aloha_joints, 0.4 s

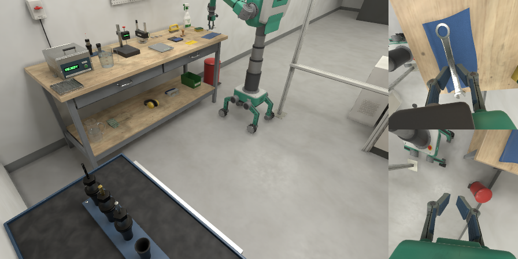R joints 133 27 51 123 -63 -59 -22, 387 -153 1087, 0 0 -100, 99 13 0, 17. L joints 119 3 33 82 -41 -50 143, 565 120 985, -1 1 -100, 99 15 -1, 14. Torso joints 403. Base. Camera -1218 2113 1694, 55 -54 -63, -70 -72 1
[2.069, 0.058, 0.576, 1.430, -0.719, -0.877, 2.494, 0.12, 2.318, 0.465, 0.894, 2.147, -1.107, -1.029, -0.376, 0.14, 0.403, 0.000, 0.000, 0.000]

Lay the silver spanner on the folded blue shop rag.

[1.929, -0.006, 0.551, 1.324, -0.742, -0.805, 2.497, 0.00, 2.318, 0.465, 0.895, 2.148, -1.107, -1.028, -0.375, 0.14, 0.403, 0.000, 0.000, 0.000]
